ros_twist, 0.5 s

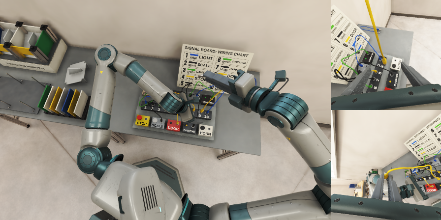R 506 -20 608, 31 81 -50, -1 -53 -85, 13. L 514 -35 254, 39 -41 -82, -73 -69 0, 100. Base. Camera 150 -53 1157, 30 17 -94, 50 -87 0

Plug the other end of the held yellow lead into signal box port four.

right_twist: {linear: {x: 0.000, y: 0.000, z: 0.000}, angular: {x: 0.00, y: 0.00, z: 0.00}}
right_gripper: {position: 0.000}
left_twist: {linear: {x: 0.000, y: 0.000, z: 0.000}, angular: {x: 0.00, y: 0.00, z: 0.00}}
left_gripper: {position: 0.100}
cmd_vel: {linear: {x: 0.000, y: 0.000}, angular: {z: 0.000}}
